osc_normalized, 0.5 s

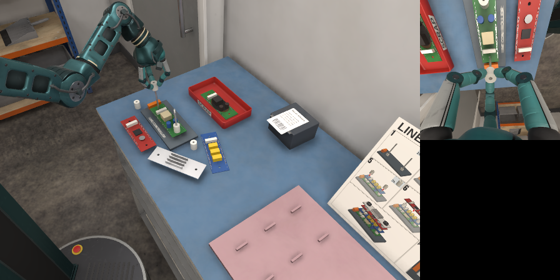R 356 446 144, 0 0 -100, -100 5 0, 16, tips 0 -16 152, 15 9 152, -14 8 151. Base. Camera 544 -406 790, 0 67 -74, 100 -1 -1

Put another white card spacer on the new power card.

[0.001, 0.001, -0.059, 0.000, 0.000, 0.000, 0.99, 0.000, 0.000, 0.000, 0.007, -0.009, 0.001, -0.007, 0.001, 0.003, 0.000, 0.000, 0.000]
